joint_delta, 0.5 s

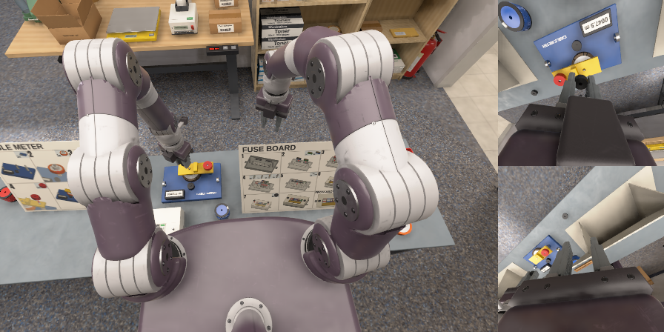R joints -11 15 40 78 0 48 -142, 463 -113 302, -2 0 -100, -47 -88 1, 36. L joints 2 47 6 114 0 13 147, 421 199 167, 0 0 -100, 51 86 0, 23. Torso joints 846. Base. Camera 6 -4 902, 46 -4 -89, -8 -100 0

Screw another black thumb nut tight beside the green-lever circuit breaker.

R462723506360498401414500 L503496501503501500506478 B500500500
